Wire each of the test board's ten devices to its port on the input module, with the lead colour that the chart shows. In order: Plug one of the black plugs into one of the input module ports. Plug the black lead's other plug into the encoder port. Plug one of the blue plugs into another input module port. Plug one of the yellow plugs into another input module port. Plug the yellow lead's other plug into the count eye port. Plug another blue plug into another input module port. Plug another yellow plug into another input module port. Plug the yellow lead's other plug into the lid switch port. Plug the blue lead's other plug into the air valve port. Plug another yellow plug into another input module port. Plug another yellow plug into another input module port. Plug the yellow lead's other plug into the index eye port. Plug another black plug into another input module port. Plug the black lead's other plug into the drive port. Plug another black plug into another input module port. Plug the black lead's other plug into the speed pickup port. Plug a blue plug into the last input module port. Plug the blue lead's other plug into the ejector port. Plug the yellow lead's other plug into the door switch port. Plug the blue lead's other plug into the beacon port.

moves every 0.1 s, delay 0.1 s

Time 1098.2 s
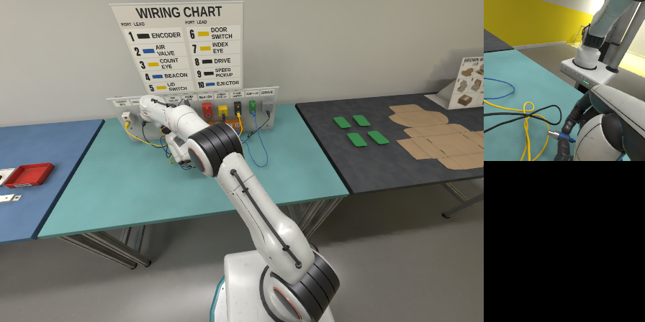C549 R457646382532593520552500415000t524550655i526580657m510564589r486561579l469560572e483568320 E492549

R498487501
R499486501501499500500
R501487501500498499500t501506498i501494497
R502487500500497499500t501505498i501495497
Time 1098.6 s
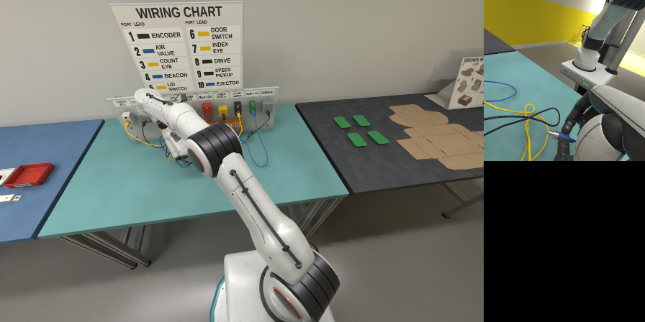C549 R456641383531593521553502415000t524550655i526580657m510564589r486561579l469560572e483567319 E492549

R502487499500497500500t501506498i501494497
R503486498500497500500t501505498i501495498
R503485499500497500500
R503485500501497500500
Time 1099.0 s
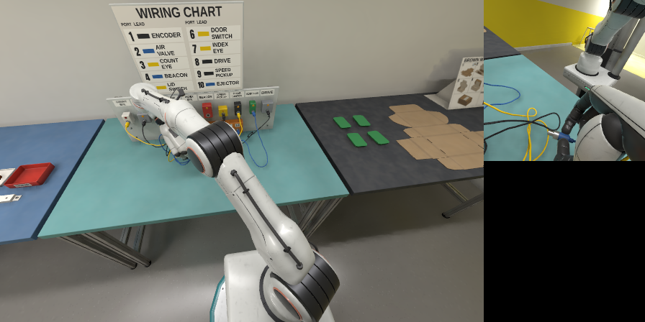C549 R457635383530593523558501418001t524550655i526580657m510564589r486561579l469560572e484565317 E492549

R503489499501497500500
R502492498
R502495499500499500500
R501498499
